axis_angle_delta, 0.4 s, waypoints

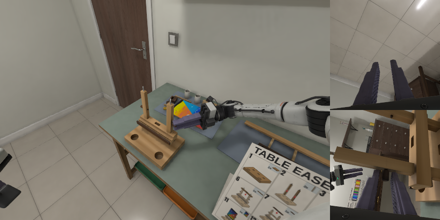R 514 -213 956, 12 98 -14, 8 -16 -98, 24. L 386 307 1013, 27 36 -89, -92 36 -13, 24. Base. Head -20 40. Camera 150 -29 1380, 72 -26 -64, -34 -94 0

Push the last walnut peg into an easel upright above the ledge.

right position: -0.5 -0.3 -0.1; gripper: 0.0
base: 0.0 0.0 0.0
head: 0.1 0.0
